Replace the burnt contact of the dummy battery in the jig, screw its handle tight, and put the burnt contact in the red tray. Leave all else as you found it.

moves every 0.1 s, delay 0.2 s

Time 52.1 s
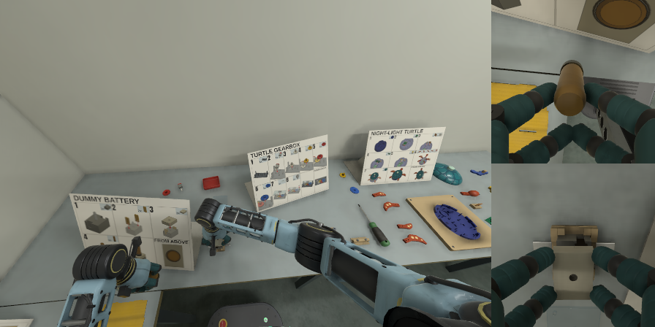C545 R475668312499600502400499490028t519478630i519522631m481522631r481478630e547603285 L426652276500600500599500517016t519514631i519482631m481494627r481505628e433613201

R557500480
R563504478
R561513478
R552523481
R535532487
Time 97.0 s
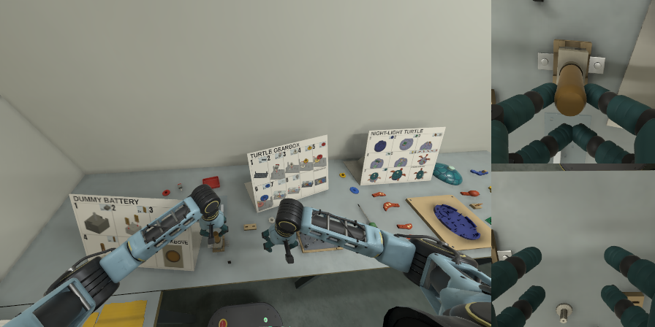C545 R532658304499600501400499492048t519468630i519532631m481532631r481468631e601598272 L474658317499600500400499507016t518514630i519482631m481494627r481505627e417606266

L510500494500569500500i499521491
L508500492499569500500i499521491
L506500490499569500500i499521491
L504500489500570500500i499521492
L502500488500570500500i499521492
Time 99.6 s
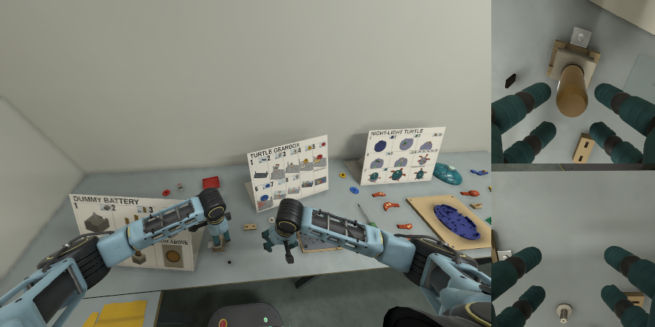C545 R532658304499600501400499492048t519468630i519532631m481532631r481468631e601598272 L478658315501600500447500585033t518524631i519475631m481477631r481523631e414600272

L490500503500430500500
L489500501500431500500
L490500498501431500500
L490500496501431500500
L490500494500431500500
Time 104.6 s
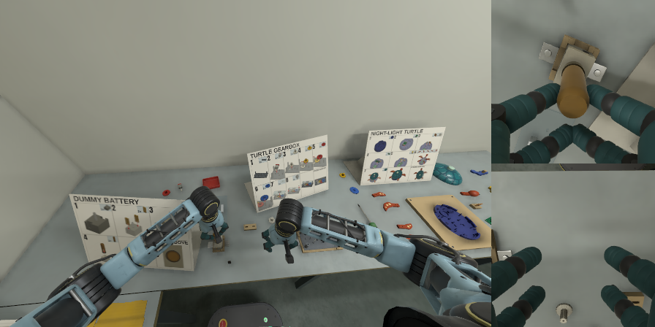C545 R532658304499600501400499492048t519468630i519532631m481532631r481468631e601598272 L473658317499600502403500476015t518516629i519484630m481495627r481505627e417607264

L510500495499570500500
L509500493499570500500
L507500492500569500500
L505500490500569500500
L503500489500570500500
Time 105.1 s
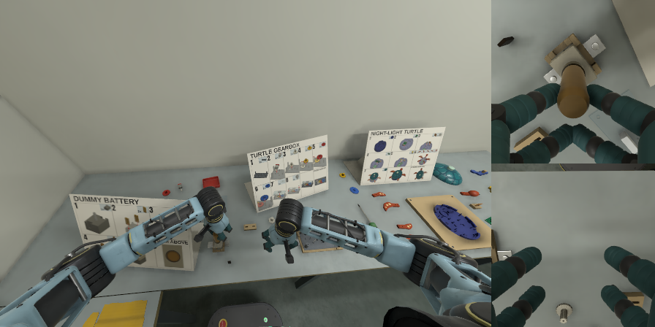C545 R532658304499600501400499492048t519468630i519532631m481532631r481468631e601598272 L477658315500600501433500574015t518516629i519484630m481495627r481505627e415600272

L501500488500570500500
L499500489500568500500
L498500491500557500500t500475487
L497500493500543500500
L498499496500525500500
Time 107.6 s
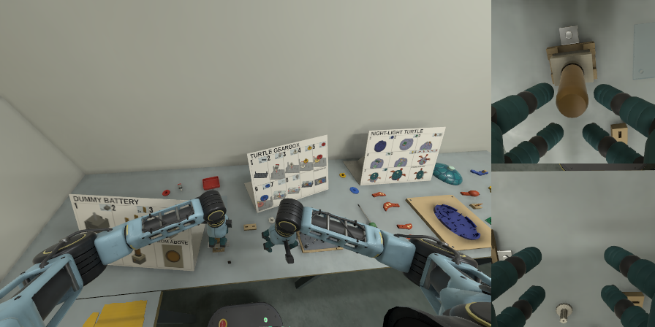C545 R532658304499600501400499492048t519468630i519532631m481532631r481468631e601598272 L478658313501600500486500599032t518525630i519476631m481481629r481519630e413598274

L492500507500430500500
L491500505500431500500
L490499503501431501500m500499500r500501500
L489499501500431501500
L490499498500430500500e508517481
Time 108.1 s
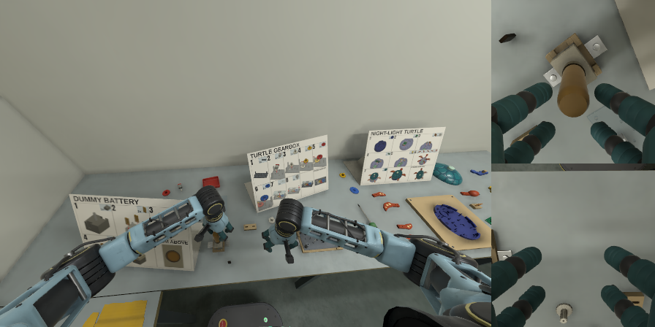C545 R532658304499600501400499492048t519468630i519532631m481532631r481468631e601598272 L476658317501600500407501536032t518524631i519476631m481477631r481523631e416604268

L490499496500431500500e509517478
L490500494501431500500
L491500492500431501500
L494500490500431500500
L495500489500430501500
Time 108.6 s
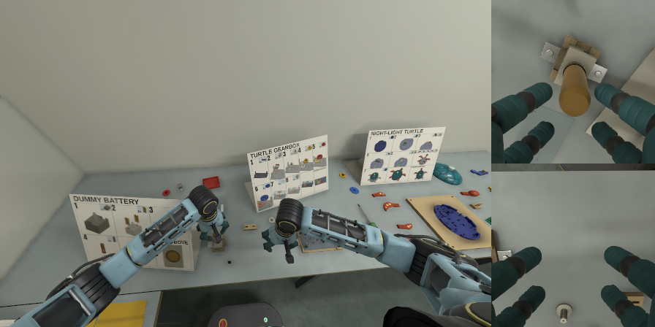C545 R532658304499600501400499492048t519468630i519532631m481532631r481468631e601598272 L471658316500600501423501436032t518524631i519476631m481476631r481524631e420611259

L498500489500430501500
L499500489500431501500
L502500489500431500500
L504500489501431500500
L506500490500431501500
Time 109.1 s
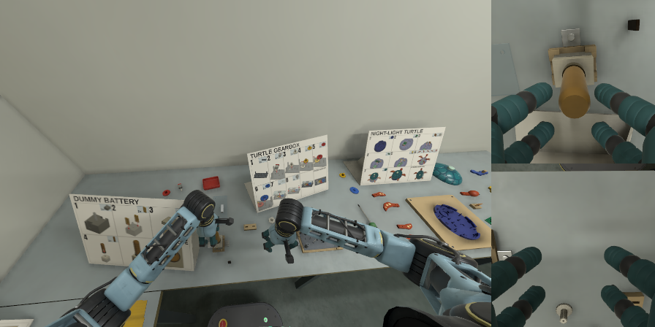C545 R532658304499600501400499492048t519468630i519532631m481532631r481468631e601598272 L470658312500600500519500402032t518524631i519476631m481476631r481524631e429618248

L508500491500431501500
L510499493500431501500
L510499495500433501500
L509499498500445501500
L507500499501460501500e525498494
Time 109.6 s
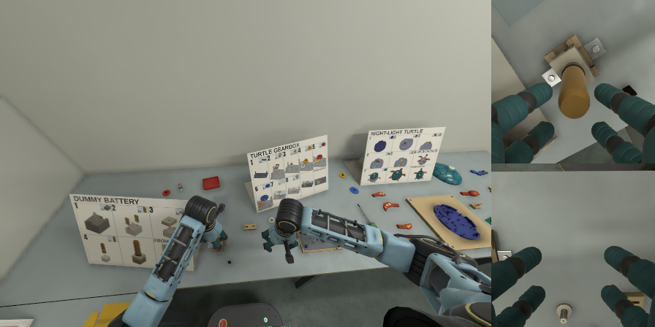C545 R532658304499600501400499492048t519468630i519532631m481532631r481468631e601598272 L472658309500600499595500469032t518524631i519476631m481476631r481524631e447621238

L504500500501477501500
hold
hold
hold
L500499499t500494499i500506500m500505500r500494500
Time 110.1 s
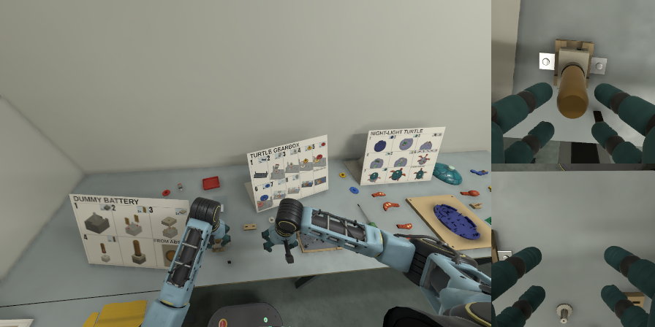C545 R532658304499600501400499492048t519468630i519532631m481532631r481468631e601598272 L474658308500600499599500516032t518524631i519476631m481476631r481524631e454620236

Li500510500m500510500r500490500
Li500505500r500490500
Lt500495500i500505500m500504500r500495500
Li500501500m500503500r500497500
Lt500496499i500509497m500507498r500492497
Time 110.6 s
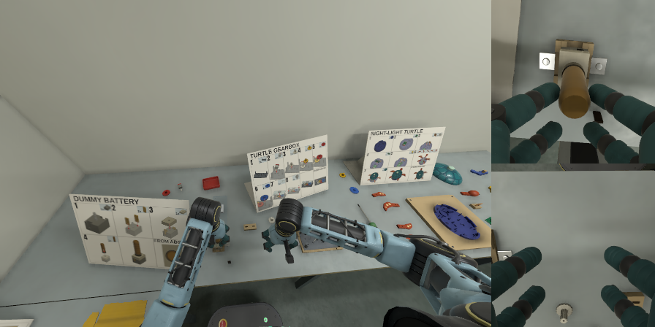C545 R532658304499600501400499492048t519468630i519532631m481532631r481468631e601598272 L474658308499600499599501516020t518519631i519482631m481484631r481515631e454620236

Lt500485493i500528486m500525488r500475487
Lt501476487i500541474m500536476r500464475
L499500499500502500500i500538476m500530479r500471479
L498500499500511500500i500536478m500526483r500475483
L497500499500523500500t500478489i500535479m500524484r500476485
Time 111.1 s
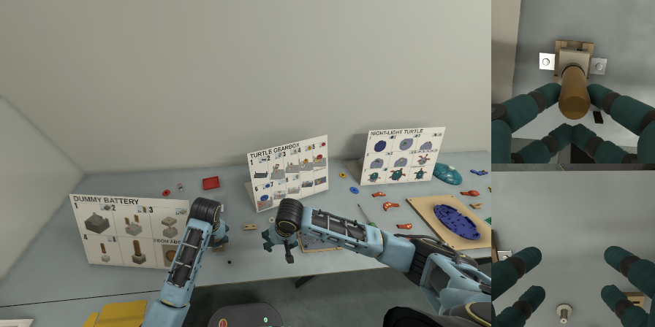C545 R532658304499600501400499492048t519468630i519532631m481532631r481468631e601598272 L474658308499600499599501515015t519516630i519485631m481495627r481504627e453620236

L494500500500541499500
L492500501500556499500t499484493i500528486m500517490r500483491
L490500502500565499500t499488495i500522490m500512494r500489494e457499517
L491500504500569500500t500486494i500525488m500514492r500486492
L492500506500569500500t500484493i500528486m500517490r500483490
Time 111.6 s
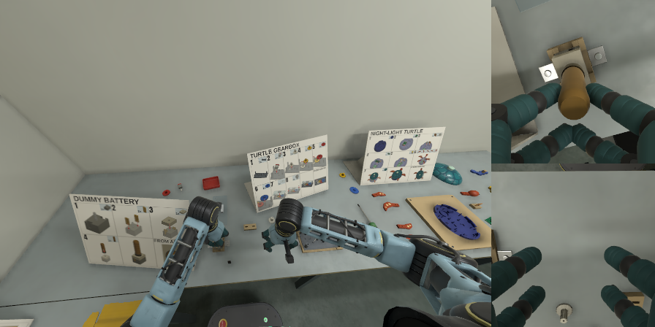C545 R532658304499600501400499492048t519468630i519532631m481532631r481468631e601598273 L472658309499600500589501454016t519516630i519484631m481494628r481505627e442620240

L493500507500570499500t500481492i500531484m500521488r500480488
L495501508499569499500t500479490i501533481m500523485r500477485
L497501509499570499500
L499500509500569500500t500480491m500523486r500478486
L502500509500570500500i501533481
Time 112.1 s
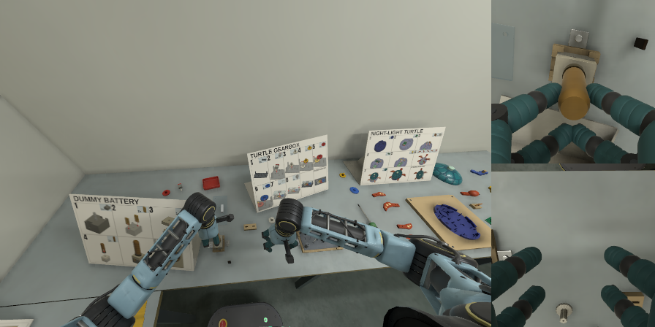C545 R532658304499600501400499492048t519468630i519532631m481532631r481468631e601598272 L470658313499600501503501400015t519516630i519485631m481494628r481504627e426616251

L504500508500569500500
L506500507499569500500
L507500506500569500500
L508500504500570500500
L509500502500570500500i501532482m500522486
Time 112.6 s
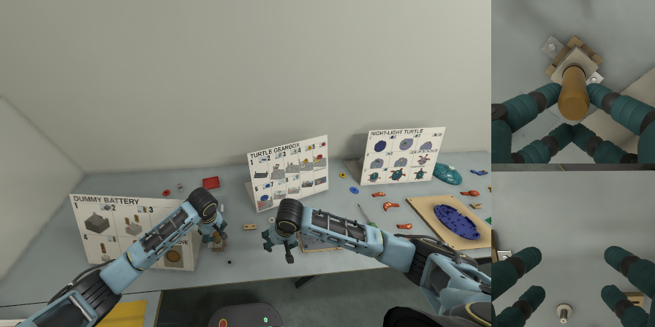C545 R532658304499600501400499492048t519468630i519532631m481532631r481468631e601598272 L472658316500600501414500449015t519516630i519485631m481494628r481504627e419609261

L509500500500570500500
L509500498499569500500
L509500496500569500500
L508500494500570500500i501532482
L507500492500570500500i501532482r500479487
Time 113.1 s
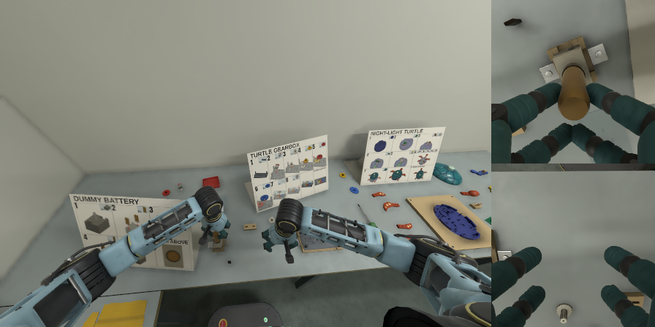C545 R532658304499600501400499492048t519468630i519532631m481532631r481468631e601598272 L476659316500600501414500550015t519516630i519485631m481494628r481504627e415603270

L505500491500570500500i501532482
L504500490500570500500i502532482
L501500490500570500500i502532482
L500500490500567500500i502532482
L499500491500555500500i502532482
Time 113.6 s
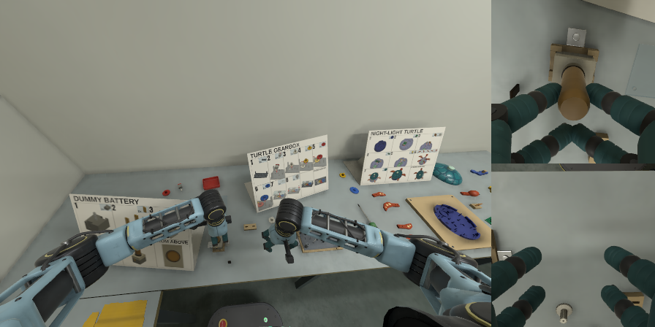C545 R532658304499600501400499492048t519468630i519532631m481532631r481468631e601598272 L478659312500600500503500600015t519516630i519485631m481494628r481504627e412596275

L498500494500541499500t499481492i502532482
L499500496500523499500i502532482
Li502532482
L501500499500503500500i502532482
Li502532482
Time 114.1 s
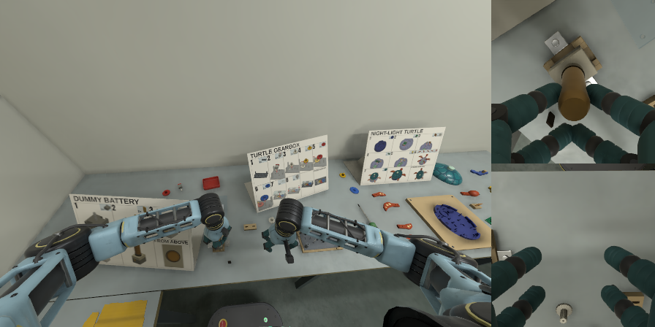C545 R532658304499600501400499492048t519468630i519532631m481532631r481468631e601598272 L477659310501600500557500582015t518516630i519485631m481494628r481504627e410592277

Li502532482
Lt500485494i502525488m500517490r500484490
L500500499500498500500t500495498i501509497m500506497r500494497
L500500500500496499500t500501500i500499500m500499500r500501500
L501500501500488499500t500503500i500497500m500497500r500503500
L502500502500477500500t500505500i500495500m500495500r500505500
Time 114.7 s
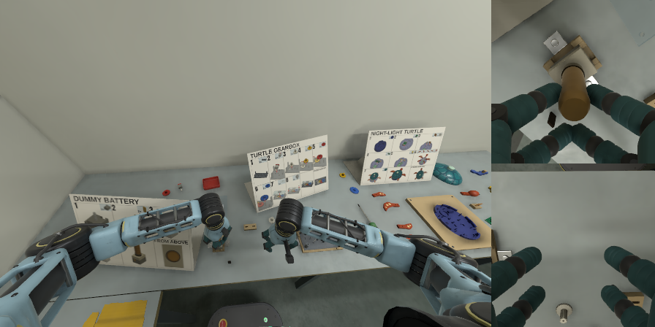C545 R532658304499600501400499492048t519468630i519532631m481532631r481468631e601598272 L477659310500600499556500583017t518517630i519484631m481494628r481505628e410593277

L502500505500459500500t500509501i500493500m500487502r500514502
L502499507500444500500t500507501i500493500m500487502r500514503
L500499509500435500500t500502501i500496500m500488502r500513503
L499499509500431500500
L496499509501431500500m500496501r500505501
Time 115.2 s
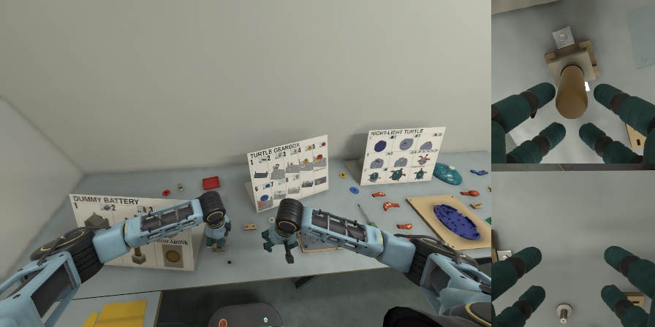C545 R532658304499600501400499492048t519468630i519532631m481532631r481468631e601598272 L478658312501600499506501600033t518526631i519476631m481482630r481518630e412596275

L494499507501430500500
L492499506500431500500
L491499504500431500500m500499500
L490500503500431500500
L489500500500430500500
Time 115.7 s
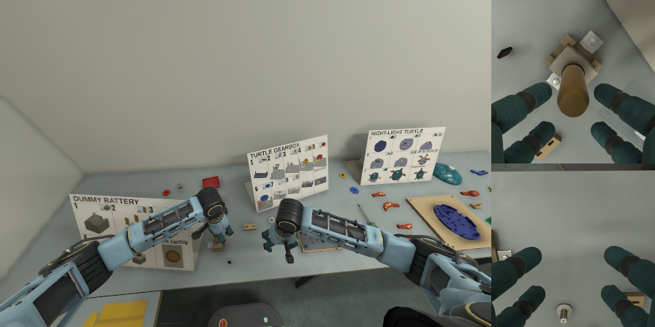C545 R532658304499600501400499492048t519468630i519532631m481532631r481468631e601598272 L476658316501600500416501554032t518524631i519475631m481477631r481524631e415602270

L489500498500430500500e508517480
L489500496500431501500
L491500494500431501500
L492500493500431501500
L494500491500430500500
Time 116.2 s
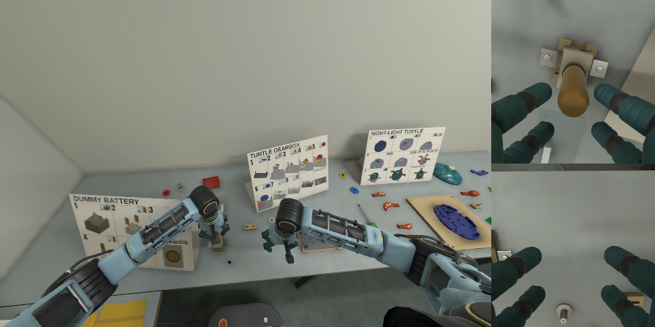C545 R532658304499600501400499492048t519468630i519532631m481532631r481468631e601598272 L472658316500600501412501453032t518524631i519475631m481476631r481524631e418609261

L495500490500430500500
L497500489501431500500
L499500488500431501500
L502500488500431501500
L504500488500431501500
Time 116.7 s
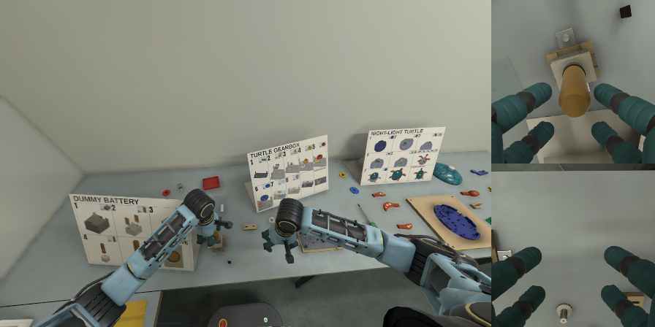C545 R532658304499600501400499492048t519468630i519532631m481532631r481468631e601598272 L469658313500600500498500400032t518524631i519475631m481476631r481524631e426616250

L506500490500431501500
L508499492500431500500
L509499494500430500500
L510499495500433501500
L509500497500445501500
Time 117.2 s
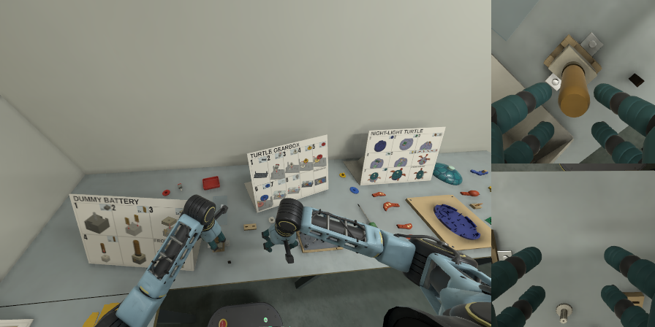C545 R532658304499600501400499492048t519468630i519532631m481532631r481468631e601598272 L471658309500600499586499450032t518524631i519475631m481476631r481524631e442620240

L508500499500460501500
L505500500501477501500
L502499500
hold
hold
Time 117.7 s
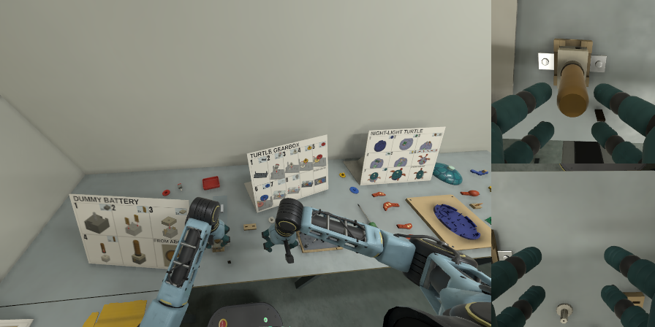C545 R532658304499600501400499492048t519468630i519532631m481532631r481468631e601598273 L474658308500600499599500516032t518524631i519475631m481476631r481524631e453620236

hold
Lt500494500i500506500m500505500r500494500
Lt500497499i500504499m500504499r500495499
Lt500487495i500520493m500520493r500479492
Lt500495500i500505500m500504500r500495500
Lt500498501m500502501r500498501
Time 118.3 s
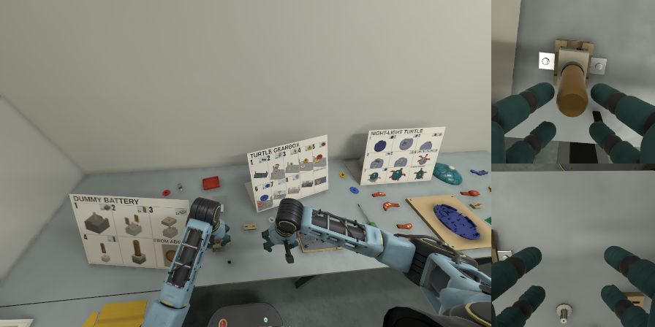C545 R532658304499600501400499492048t519468630i519532631m481532631r481468631e601598272 L474658308500600500599500516025t518520631i519479631m481479630r481520631e453620236

Lt500504502i500496502m500498504r500503504
L499500499500502500500t500496499i500509498m500505499r500495499
L498501499500511500500t500483492i500527487m500525487r500475487
L496500499500523500500t500471484i500541473m500538473r500462472e482502506
L493500500500541499500t500472484i500540473r500467475e470502510
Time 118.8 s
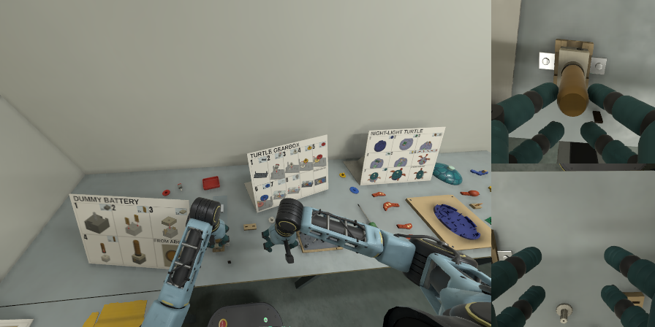C545 R532658304499600501400499492048t519468630i519532631m481532631r481468631e601598273 L474658308500600500599500515018t518518631i519483631m481487630r481512630e453620236

L491500501500556499500t500474487i500538475m500528481r500472480e461500514
L490500502500565499500i500537476m500527482r500474481e458498517
L490500504500569500500t501475488m500526482
L491500506500570500500t501476488i500537477r500474482
L493500507499570499500
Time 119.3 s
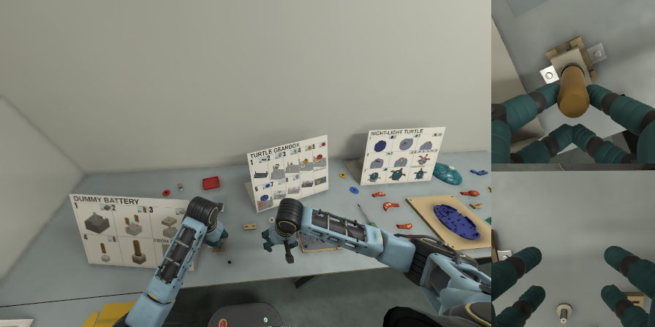C545 R532658304499600501400499492048t519468630i519532631m481532631r481468631e601598273 L472658309499600500584501445015t518515629i519484630m481495627r481504627e437620242

L495500508499569499500t500477489i500536478m500525483r500475483
L497500509499569499500i500535478
L500500510500570500500i500535479m500524484r500476483
L502500509500570500500r500476484
L504500508500570500500t500478489
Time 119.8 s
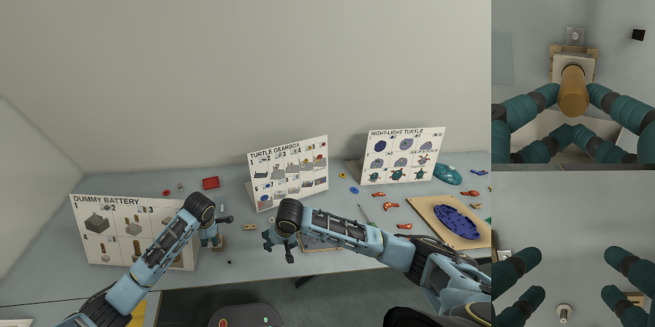C545 R532658304499600501400499492048t519468630i519532631m481532631r481468631e601598272 L470658313499600500493500400015t519515630i519484630m481495627r481505627e424615253

L506500507499569500500
L508500506499569499500
L509500505499569500500
L510499502500570500500
L510499500500570500500
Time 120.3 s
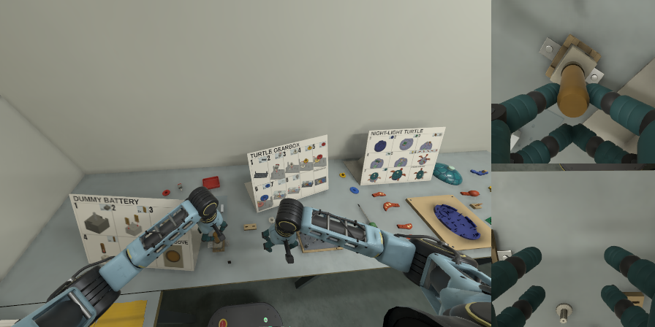C545 R532658304499600501400499492048t519468630i519532631m481532631r481468631e601598272 L472658317499600501409500458015t519515629i519484630m481495627r481505627e418608264

L509499497500570500500
L509499495500570500500
L508499493500570500500
L507499492500569500500
L505500491499569500500
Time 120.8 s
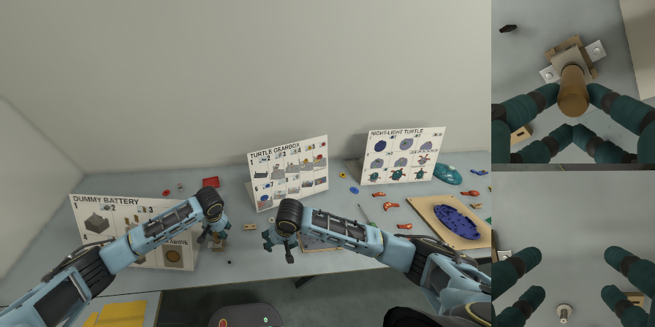C545 R532658304499600501400499492048t519468630i519532631m481532631r481468631e601598272 L476658316500600501420499560015t519516630i519484630m481495627r481505627e415601271

L503500490499570500500
L501499489500570500500
L499499489500568500500
L498499491500556500500
L498500493500541500500
